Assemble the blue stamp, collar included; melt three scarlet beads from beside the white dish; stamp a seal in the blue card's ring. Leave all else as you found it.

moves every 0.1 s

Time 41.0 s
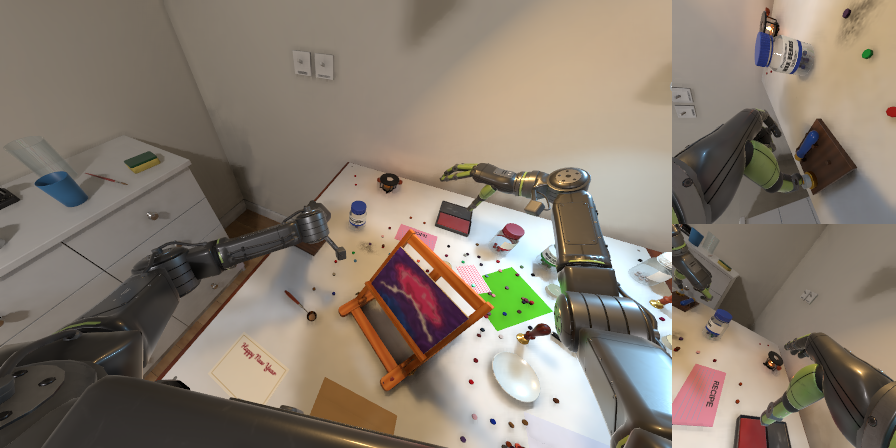C548 R588607377464587535438450560096t515488623i521606624m504606625r487607622l472604602e600588279 L479635371451581532445500416038t516493622i516424608m507457574r490460566l478461559e419595308 E510548

L500509498500501500500t501489483i501510499
L500509498t501490486i501505500
L499508499t501490493i501505500
L499508500t501489498
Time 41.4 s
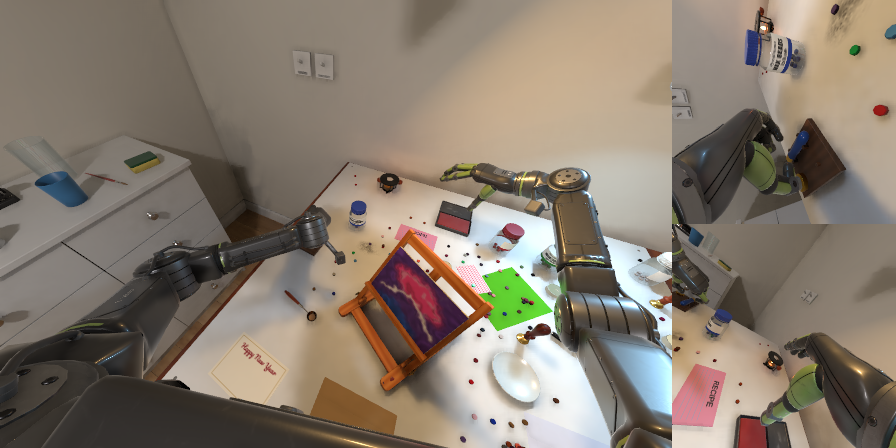C548 R588607377464587535438450560096t515488623i521606624m504606625r487607622l472604602e600588279 L479639371451581533444500417023t517482607i517432608m507457574r490460566l478461559e419597306 E510548

L500506499t500497500i500501500
L500503499t500500499i500503499m500500497r500500498l501500498
Lt500498500i499500500m499500500r500500501l501500500
Lm500500501r500500501
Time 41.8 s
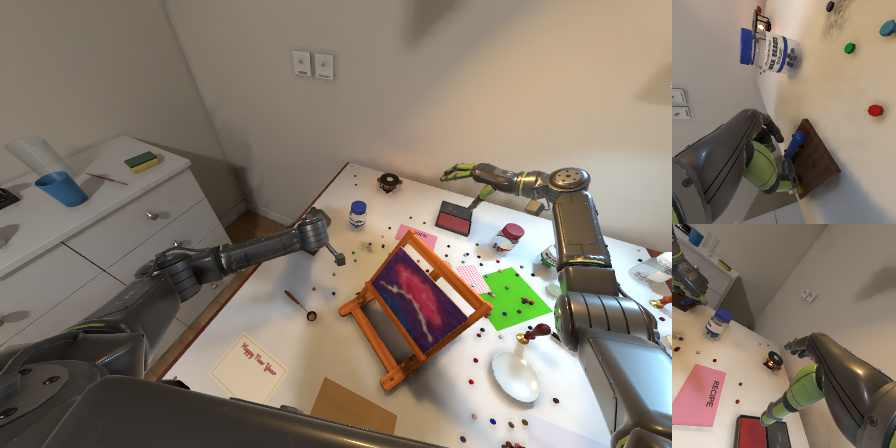C548 R588607377464587535438450560096t515488623i521606624m504606625r487607622l472604602e600588279 L479641371451581533444500417017t517477606i518435607m506457572r490460565l479461558e419597306 E510548

Lt501496500r500500501l500500501
Lt500500499i500501500
Lt500498499i500504499m500500498r500500497l500500498
Lt500499500i500501500m500499500r500500499l501500500
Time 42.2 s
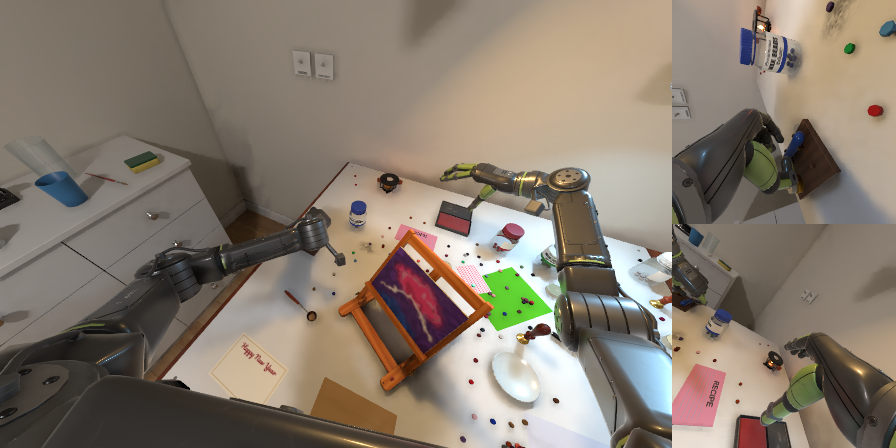C548 R588607377464587535438450560096t515488623i521606624m504606625r487607622l472604602e600588279 L480641371451581533444500417013t517474606i518436607m506457573r490460565l479461558e419597306 E510548

Lt500497500i500502499m500500498r500499498l500500499
Lt500499500i500498500m500500501r500500502l500500501
Ll500500501
hold
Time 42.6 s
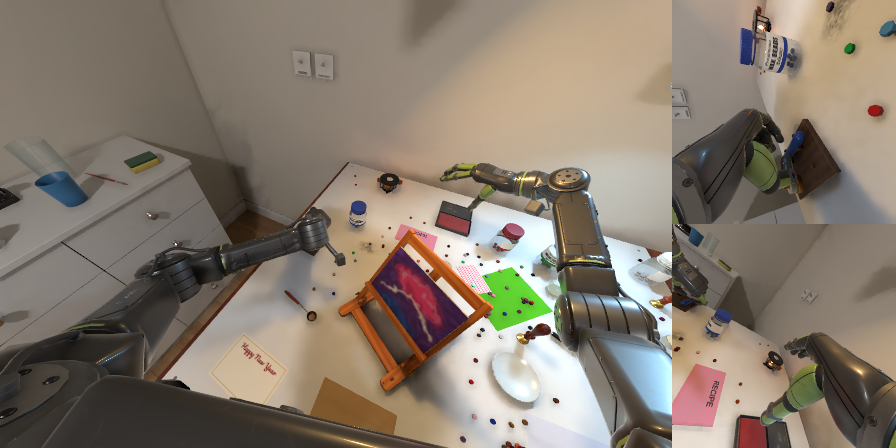C548 R588607377464587535438450560096t515488623i521606624m504606625r487607622l472604602e600588279 L480641371451581533444500417012t517472606i518434607m507457574r490460566l479461559e419597306 E510548

L499501499
L499504498500498500500
L499507498
L500506499
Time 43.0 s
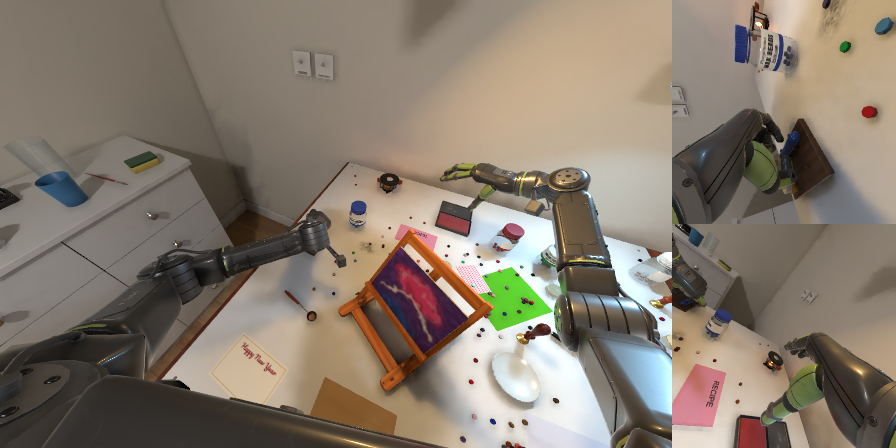C548 R588607377464587535438450560096t515488623i521606624m504606625r487607622l472604602e600588279 L479643371450581532446500416012t517472606i518434607m507457574r490460566l479461560e420598306 E510548

L499505499501499500500
L499503499
L499502499500500500500
hold
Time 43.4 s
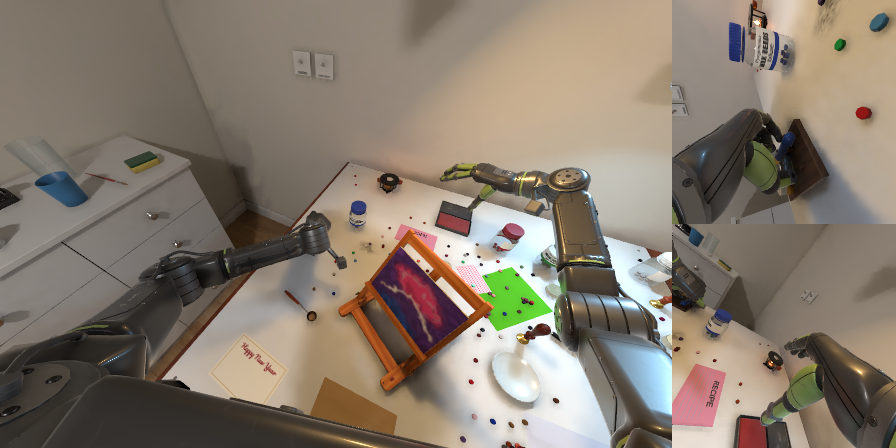C548 R588607377464587535438450560096t515488623i521606624m504606625r487607622l472604602e600588279 L479645371450581532446500416012t517472606i518434607m507457574r490460566l479461560e420599305 E510548

hold
hold
L499500499
L500501499500499500500
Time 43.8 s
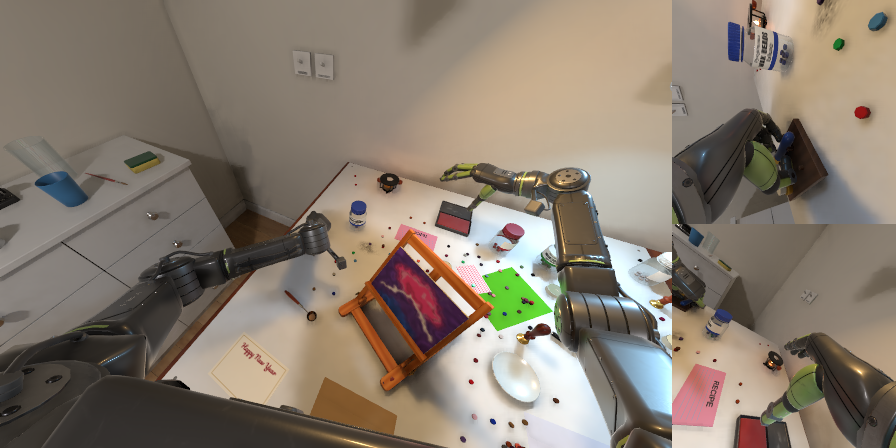C548 R588607377464587535438450560096t515488623i521606624m504606625r487607622l472604602e600588279 L479645371450581532446500416012t517472606i518434607m507457574r490460566l479461560e420599305 E510548

L500501499
hold
L499501499
Li499500501
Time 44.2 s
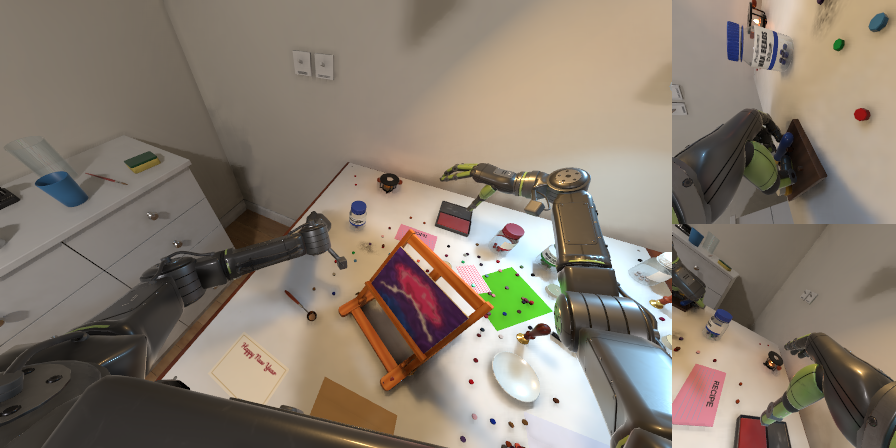C548 R588607377464587535438450560096t515488623i521606624m504606625r487607622l472604602e600588279 L479645371450581532447500415012t517472606i518434607m507457574r490460566l479461560e421599305 E510548

Lt500500501
Li500499501
Lt501499501i500500501
Lt501495500i501504500
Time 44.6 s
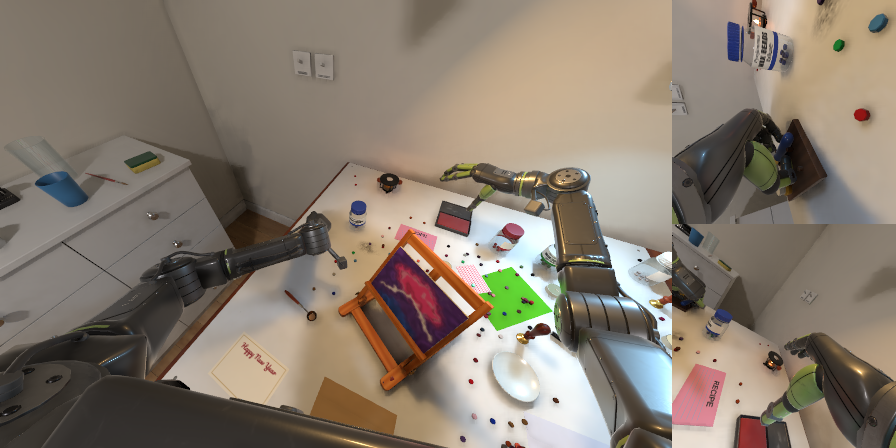C548 R588607377464587535438450560096t515488623i521606624m504606625r487607622l472604602e599588279 L479645371450581532447500415011t517472606i517434608m507457574r490460566l479461560e421599305 E510548

L499500499
L499500499499500500500i501505500
Li500505500
Lt500499500
